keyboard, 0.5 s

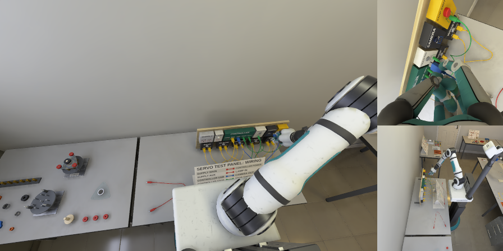R 547 785 490, -3 85 53, -41 47 -78, 21, tips 0 32 88, 12 -7 145, -7 -8 126, -10 8 144, 18 4 103. Base. Camera 1875, 0 80 60, 100 0 0

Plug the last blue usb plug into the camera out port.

> d33 f86 w45 k1 e3 j3 x1
